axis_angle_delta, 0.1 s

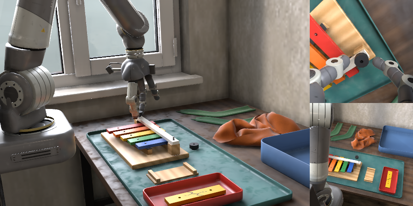R 416 151 846, 0 0 -100, 60 80 0, 42, tips 0 -34 176, 30 125 157, 0 31 178, -30 124 157. Camera 22 -1067 1197, 34 91 -25, 93 -36 -5

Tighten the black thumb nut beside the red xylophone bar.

position: 0.0 0.0 0.0; rotation: -0.12 0.10 -0.99 0.4; gripper: 4.2; thumb: 0.0 -0.1 0.0; index: 0.0 -0.1 0.0; middle: 0.0 0.1 0.0; ring: 0.0 0.0 0.0
